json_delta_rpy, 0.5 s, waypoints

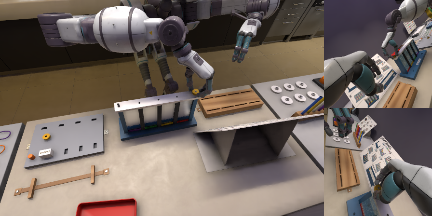R 755 -123 197, 2 2 -100, 83 56 3, 20, tips 20 35 153, 31 74 154, 5 77 154. L 682 124 243, 32 -32 -89, -62 64 -45, 31, tips 21 -32 153, 30 -83 155, 6 -84 155. Camera 1136 -459 669, -57 27 -78, 40 91 2

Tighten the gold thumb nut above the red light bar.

{"right": {"position": {"x": 0.9, "y": 1.9, "z": 0.2}, "rotation": {"roll": -0.3, "pitch": -0.1, "yaw": -41.6}, "grip": 0.03, "thumb": {"thumb_x": 4.9, "thumb_y": 19.2, "thumb_z": -5.0}, "index": {"index_x": -1.6, "index_y": -12.2, "index_z": -4.1}, "middle": {"middle_x": 1.0, "middle_y": -8.8, "middle_z": -2.9}}, "left": {"position": {"x": -0.1, "y": 0.2, "z": 1.1}, "rotation": {"roll": 0.0, "pitch": -0.1, "yaw": 0.0}, "thumb": {"thumb_x": 0.2, "thumb_y": 0.1, "thumb_z": 0.0}, "index": {"index_x": 0.0, "index_y": -0.1, "index_z": 0.0}, "middle": {"middle_x": 0.0, "middle_y": 0.2, "middle_z": 0.0}}}
